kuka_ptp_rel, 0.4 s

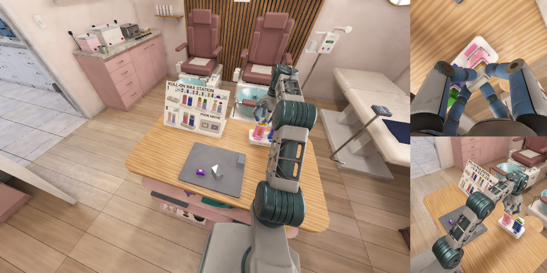R joints -9 3 40 55 1 84 -2, 707 67 1033, 1 0 -100, 99 12 1, 15, tips 0 -18 154, 29 0 158, 0 17 153, -29 0 158. Torso joints 594. Base. Camera 13 188 1566, 64 21 -74, 31 -95 0

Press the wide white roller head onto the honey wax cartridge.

PTP_REL {A1 0.13, A2 -0.10, A3 -0.56, A4 -1.37, A5 0.00, A6 1.84, A7 -0.03}
GRIP(30.3)
SET_thumb({thumb_x 0.0, thumb_y -15.7, thumb_z 4.0})
SET_index({index_x 28.4, index_y 0.0, index_z 9.3})
SET_middle({middle_x 0.0, middle_y 20.5, middle_z 7.2})
SET_ring({ring_x -28.4, ring_y 0.0, ring_z 9.3})
